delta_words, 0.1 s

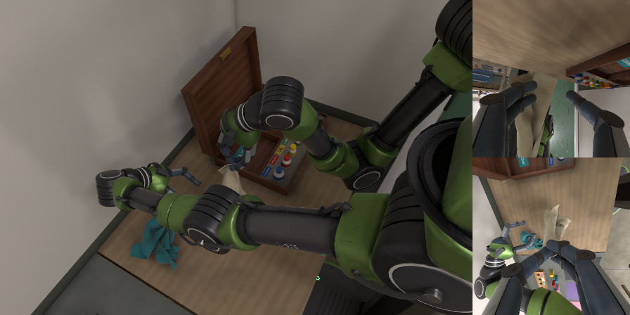R -27 618 468, -16 99 -1, 84 13 -53, 0, tips 0 -6 147, 12 1 146, -12 5 148. L -150 814 508, 82 57 -2, 2 1 100, 44, tips 0 31 145, 12 -30 146, -12 -30 146. Base. Camera 983, -3 79 61, 100 3 0

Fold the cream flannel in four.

R left 1 near 2 tipaway 0 open 1t500510496i500495498m500490495 L down 1 away 1 tipaway 0 open 1t500500500i500499500m500499500 B500500500
